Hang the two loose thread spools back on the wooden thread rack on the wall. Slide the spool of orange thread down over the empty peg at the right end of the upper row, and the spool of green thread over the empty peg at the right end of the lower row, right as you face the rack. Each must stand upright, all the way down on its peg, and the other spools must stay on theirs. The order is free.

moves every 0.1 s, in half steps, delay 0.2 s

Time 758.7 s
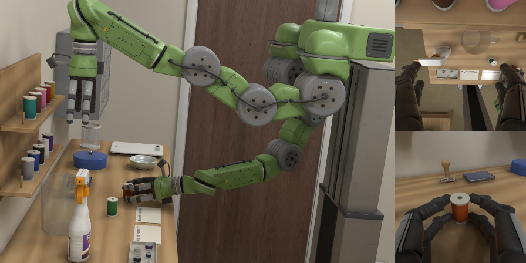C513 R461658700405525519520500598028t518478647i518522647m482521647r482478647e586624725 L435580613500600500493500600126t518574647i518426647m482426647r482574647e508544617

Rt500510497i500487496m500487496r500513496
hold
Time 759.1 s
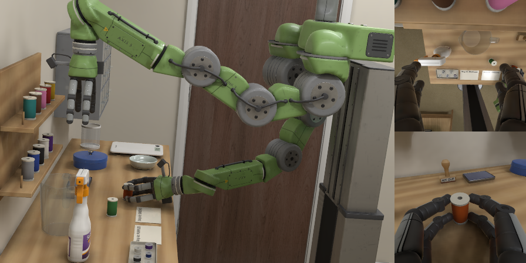C513 R461658700405525519520500598025t518480646i518521647m482520647r482479646e586624725 L435580613500600500493500600126t518574647i518426647m482426647r482574647e508544617

R502496502
R502492500
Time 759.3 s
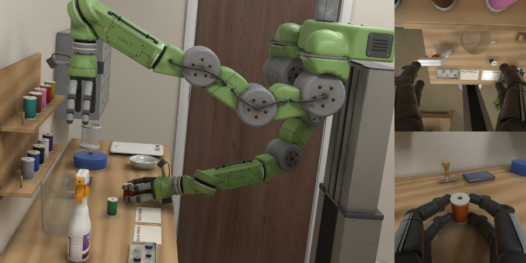C513 R461658700405525519520500598025t518480646i518520646m482520647r482479646e586624725 L435580613500600500493500600126t518574647i518426647m482426647r482574647e508544617

R500484500
R500478500
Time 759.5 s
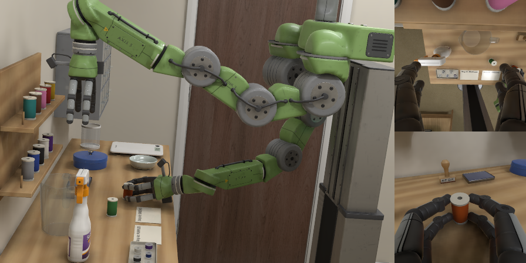C513 R461658701405526519520500598025t518479646i518520646m482520646r482479646e586624725 L435580613500600500493500600126t518574647i518426647m482426647r482574647e508544617

R500470498
R500464496
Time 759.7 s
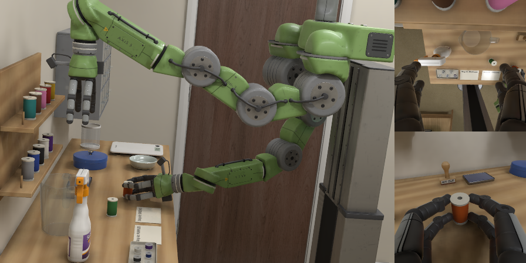C513 R461656700405525519520500598025t518479646i518520646m482520646r482479646e586623725 L435580613500600500493500600126t518574647i518426647m482426647r482574647e508544617

R498454494500498500500
R498450492500496500500
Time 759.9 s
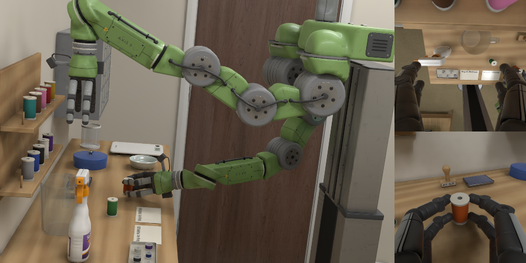C513 R460653700405525519520500598025t518479646i518520646m482520646r482479646e586623725 L435580613500600500493500600126t518574647i518426647m482426647r482574647e508544617

R493444490500496500500
R489438487500494500500
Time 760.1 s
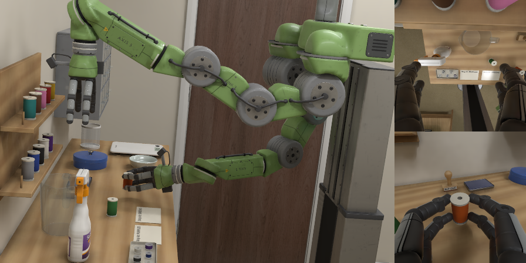C513 R460648699405526518519500598025t518479646i518520646m482520646r482479646e586621726 L435580613500600500493500600126t518574647i518426647m482426647r482574647e508544617

R487432483500494500500
R487426481500494500500
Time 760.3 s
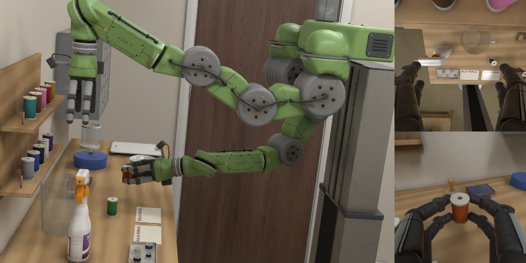C513 R459641698405526517517500598025t518479646i518520646m482520646r482479646e586619725 L435580613500600500493500600126t518574647i518426647m482426647r482574647e508544617

R485426479500494500500
R483430479500494500500
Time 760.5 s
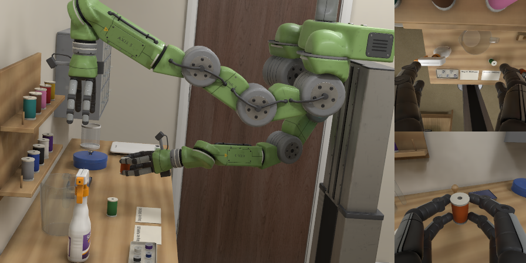C513 R457634696405526515515500599025t518479646i518520646m482520646r482479646e585617725 L435580613500600500493500600126t518574647i518426647m482426647r482574647e508544617

R481432477500494500500
R479432477500494502500
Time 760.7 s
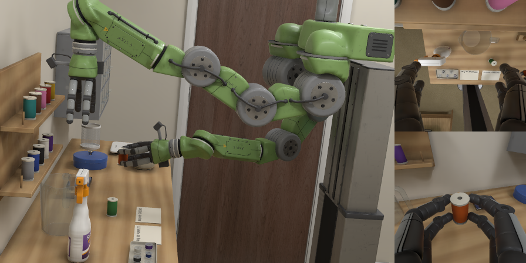C513 R455626694404526512513500599025t518479646i518520646m482520646r482479646e583615724 L435580613500600500493500600126t518574647i518426647m482426647r482574647e508544617

R477432477500492502500e467488482
R475432475500492500500e461494478
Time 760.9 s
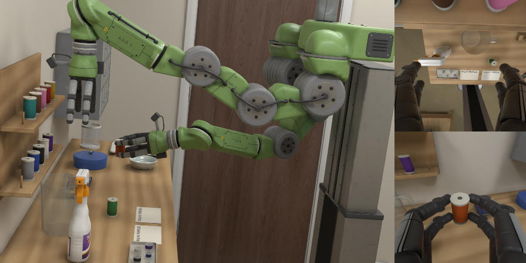C513 R453618691404526510511500599025t518479646i518520646m482520646r482479646e581613722 L435580613500600500493500600126t518574647i518426647m482426647r482574647e508544617

R473432472500494500500e455498475 Le498498500
R472432470500494500500
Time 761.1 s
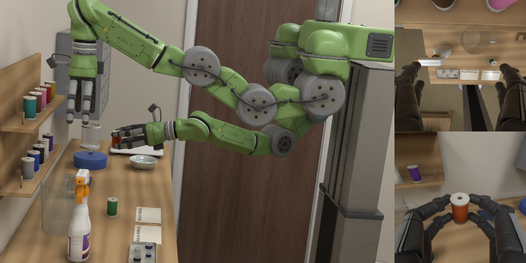C513 R450611688404525507508500600025t518479646i518520646m482520646r482479646e578611721 L435580613500600500493500600126t518574647i518426647m482426647r482574647e508544617

R469434472500494500500
R467436472500492500500
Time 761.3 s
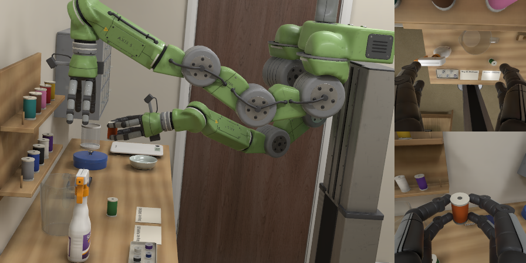C513 R446604685403525506506500600025t518479646i518520646m482520646r482479646e573611718 L435580613500600500493500600126t518574647i518426647m482426647r482574647e508544617

R467440472500492500500
R467440474500494500500
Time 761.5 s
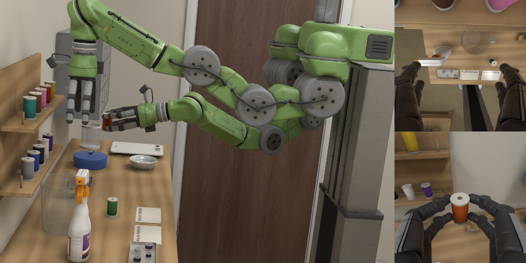C513 R442597682403526503503500600025t518479646i518520646m482520646r482479646e568609715 L435580613500600500493500600126t518574647i518426647m482426647r482574647e508544617

R469442476500494500500
R469444478498494500500
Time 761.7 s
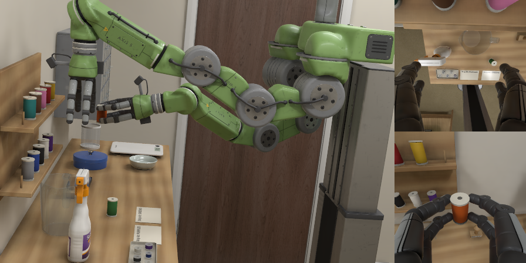C513 R438590678403526501501500600025t518479646i518520646m482520646r482479646e563606713 L435580613500600500493500600126t518574647i518426647m482426647r482574647e508544617

R471452482498494500500
R473458486
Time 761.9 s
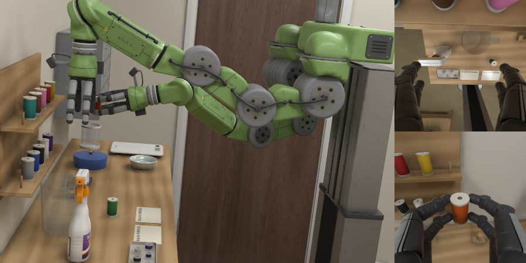C513 R435584676403526499499500600025t518479646i518520646m482520646r482479646e558603710 L435580613500600500493500600126t518574647i518426647m482426647r482574647e508544617

R477466489500496500500
R480470491500496502500
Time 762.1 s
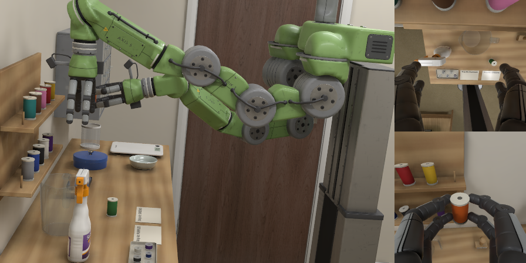C513 R431579674404526497497500600025t518479646i518520646m482520646r482479646e553599708 L435580612500600500493500600126t518574647i518426647m482426647r482574647e508544617

R484476493500496502500
R488480497
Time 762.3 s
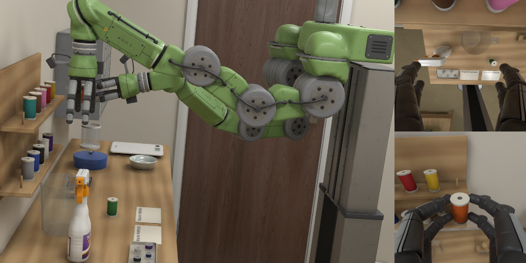C513 R428576672404526496496500600025t518479646i518520646m482520646r482479646e550597706 L435580612500600500493500600126t518574647i518426647m482426647r482574647e508544617

R494486500500498500500
R498492500
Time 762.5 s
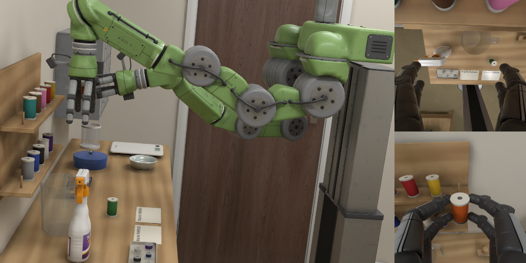C513 R426573672403526495494500600025t518479646i518520646m482520646r482479646e548595706 L435580612500600500493500600126t518574647i518426647m482426647r482574647e508544617

hold
hold
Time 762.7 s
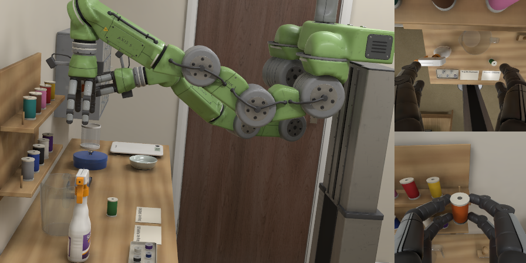C513 R425572671404526494494500600025t518479646i518520646m482520646r482479646e546594705 L435580612500600500493500600126t518574647i518426647m482426647r482574647e508544617

hold
hold
hold
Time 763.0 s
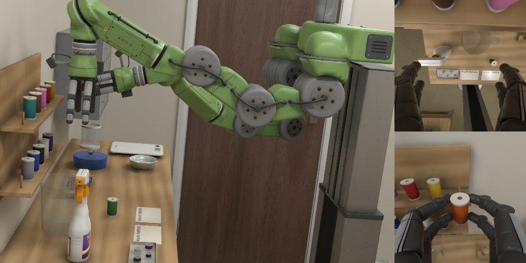C513 R425572671404526494494500600025t518479646i518520646m482520646r482479646e546594705 L435580612500600500493500600126t518574647i518426647m482426647r482574647e508544617

R504498502
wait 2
R502494502
R500490502
R494484502
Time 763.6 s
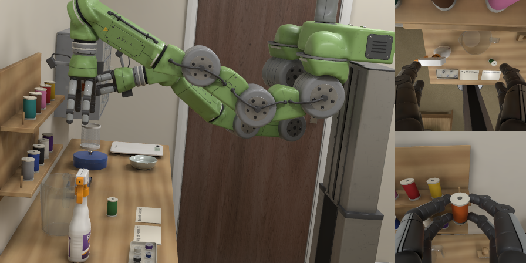C513 R425572671404526494494500600025t518479646i518520646m482520646r482479646e546594705 L435580612500600500493500600126t518574647i518426647m482426647r482574647e508544617

R488478499
R478474497
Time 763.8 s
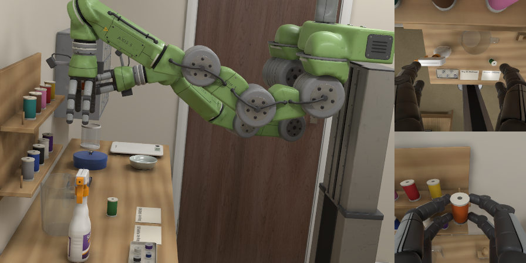C513 R425571672404526494494500600025t518479646i518520646m482520646r482479646e546594705 L435580612500600500493500600126t518574647i518426647m482426647r482574647e508544617

R472472496
R468476496
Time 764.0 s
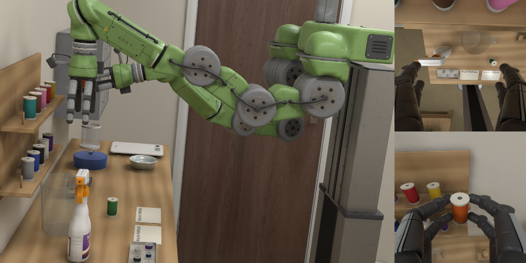C513 R423569671404526494494500600025t518479646i518520646m482520646r482479646e544592704 L435580613500600500493500600126t518574647i518426647m482426647r482574647e508544617

R466482496
R466488498
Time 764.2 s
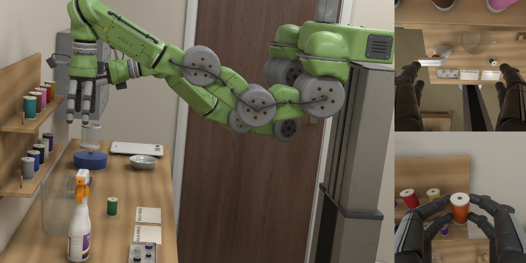C513 R420566671404526494494500600025t518479646i518520646m482520646r482479646e540590703 L435580612500600500493500600126t518574647i518426647m482426647r482574647e508544617

R468492500
R472498500
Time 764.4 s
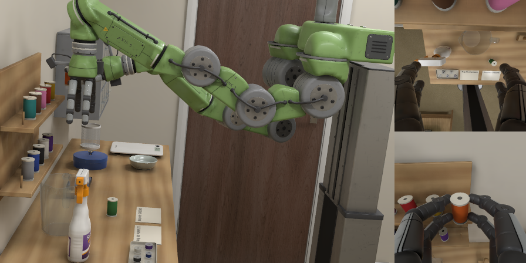C513 R415564670404526494494500600025t518479646i518520646m482520646r482479646e537587702 L435580612500600500493500600126t518574647i518426647m482426647r482574647e508544617

R476502499
R482502499
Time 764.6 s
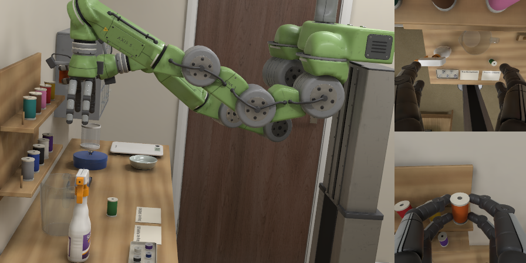C513 R411563670404526494494500600025t518479646i518520646m482520646r482479646e533586701 L435580612500600500493500600126t518574647i518426647m482426647r482574647e508544617

R486502499
R492502500
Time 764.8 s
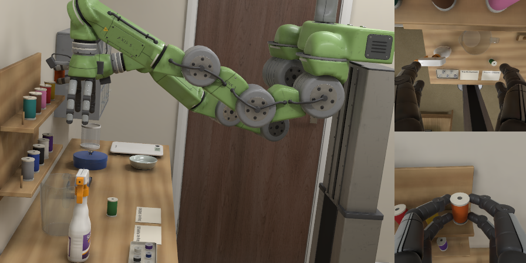C513 R408564670404526494494500600025t518479646i518520646m482520646r482479646e531585701 L435580612500600500493500600126t518574647i518426647m482426647r482574647e508544617

R496500500
R500500502
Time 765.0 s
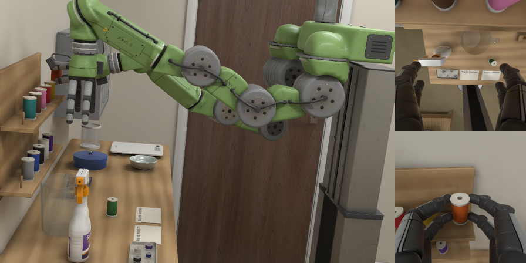C513 R406564670404526494494500600025t518479646i518520646m482520646r482479646e530584701 L435580612500600500493500600126t518574647i518426647m482426647r482574647e508544617

hold
hold
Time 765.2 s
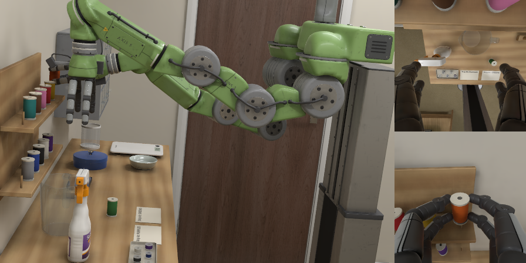C513 R405564669404526494494500600025t518479646i518520646m482520646r482479646e529584700 L435580612500600500493500600126t518574647i518426647m482426647r482574647e508544617

hold
hold
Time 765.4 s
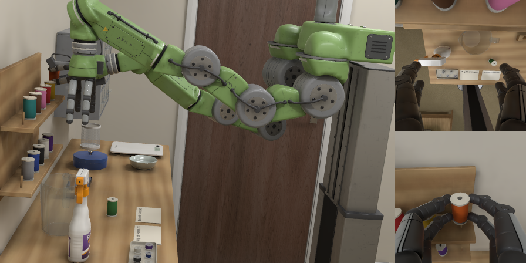C513 R405565670404526494494500600025t518479646i518520646m482520646r482479646e529584700 L435580612500600500493500600126t518574647i518426647m482426647r482574647e508544617

R504502502
R504504502
R502504502
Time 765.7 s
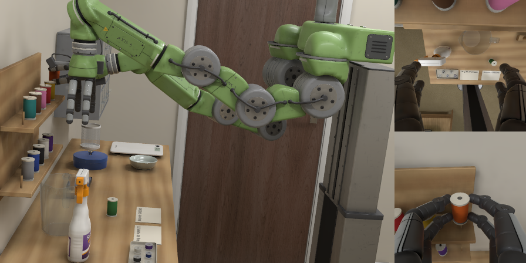C513 R405565670404526494494500600025t518479646i518520646m482520646r482479646e529584700 L435580612500600500493500600126t518574647i518426647m482426647r482574647e508544617

R502504502
R504504502
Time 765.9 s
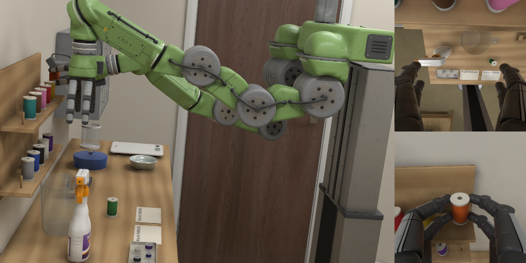C513 R405565670404526494494500600025t518479646i518520646m482520646r482479646e530584701 L435580612500600500493500600126t518574647i518426647m482426647r482574647e508544617

R504506502
R504504502
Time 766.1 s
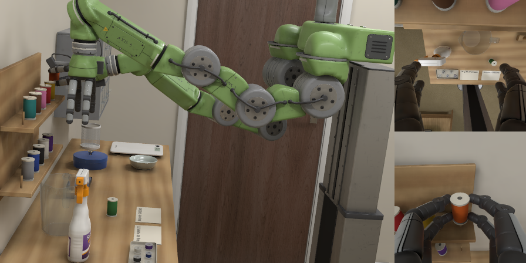C513 R405566670404526494494500600025t518479646i518520646m482520646r482479646e530585701 L435580612500600500493500600126t518574647i518426647m482426647r482574647e508544617

R504504502
R504502502
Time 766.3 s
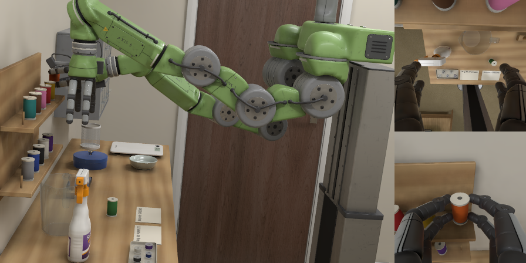C513 R405567670404526494494500600025t518479646i518520646m482520646r482479646e530585701 L435580612500600500493500600126t518574647i518426647m482426647r482574647e508544617

R502502502
hold
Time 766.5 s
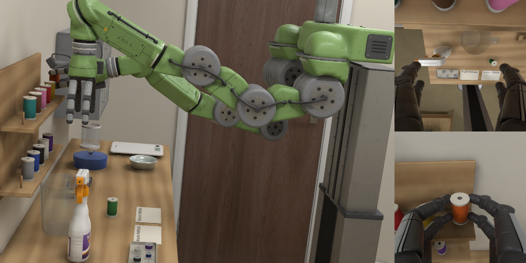C513 R405567670404526494494500600025t518479646i518520646m482520646r482479646e530586701 L435580612500600500493500600126t518574647i518426647m482426647r482574647e508544617

hold
hold
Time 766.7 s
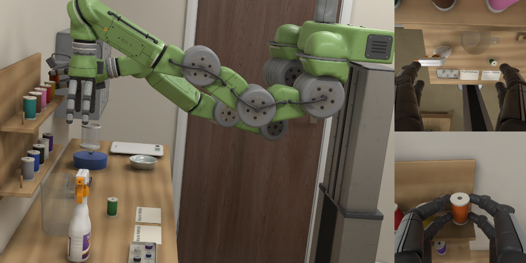C513 R405568670404526494494500600025t518479646i518520646m482520646r482479646e530586701 L435580612500600500493500600126t518574647i518426647m482426647r482574647e508544617

R504502500
R504504500
R504506502
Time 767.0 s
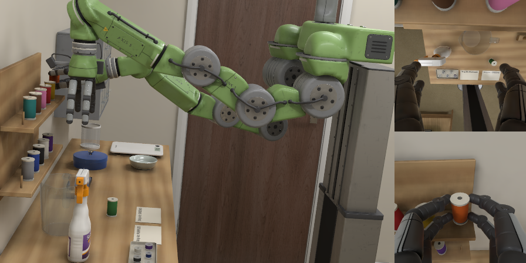C513 R405568670404526494494500600025t518479646i518520646m482520646r482479646e530586701 L435580612500600500493500600126t518574647i518426647m482426647r482574647e508544617

R502510502
R502512500
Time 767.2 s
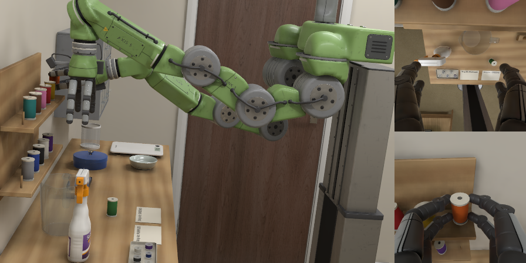C513 R405568670404526494494500600025t518479646i518520646m482520646r482479646e530586701 L435580612500600500493500600126t518574647i518426647m482426647r482574647e508544617

R502512500
R502510500
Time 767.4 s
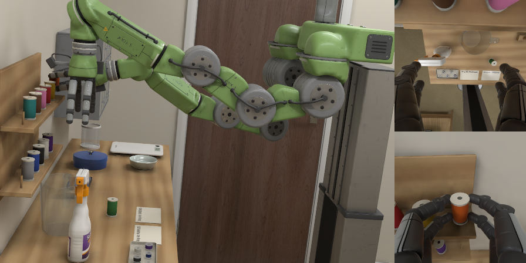C513 R405570670404526494494500600025t518479646i518520646m482520646r482479646e530587701 L435580612500600500493500600126t518574647i518426647m482426647r482574647e508544617

R502508500
R504506502
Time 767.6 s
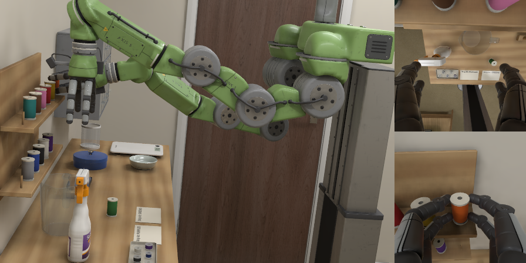C513 R405572670404526494494500600025t518479646i518520646m482520646r482479646e531588701 L435580612500600500493500600126t518574647i518426647m482426647r482574647e508544617

R504504502
R504502502
